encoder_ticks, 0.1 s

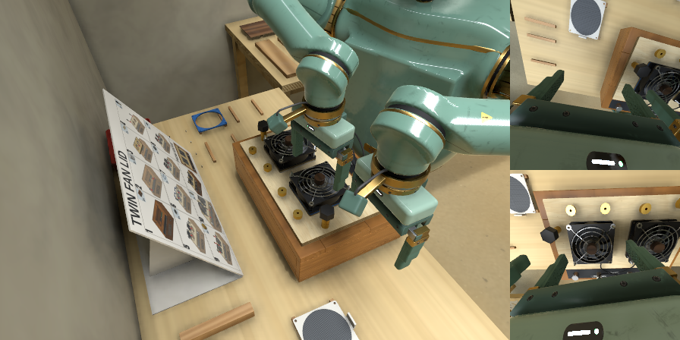R joints 134 1 -112 85 153 -90 107, 460 40 188, 0 0 -100, -14 -99 0, 108. L joints 130 39 -109 96 146 -107 67, 515 208 200, 0 0 -100, -33 -94 0, 107. Torso joints 270. Base. Camera 843 323 660, -44 -55 -71, -74 67 -6
3574,2064,774,3019,3792,1023,3264,108,3524,2496,806,3137,3708,831,2807,107,270,0,0,2048

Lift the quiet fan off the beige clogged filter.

3567,2054,786,3014,3783,1020,3405,108,3525,2496,806,3137,3709,830,2808,107,269,0,0,2048
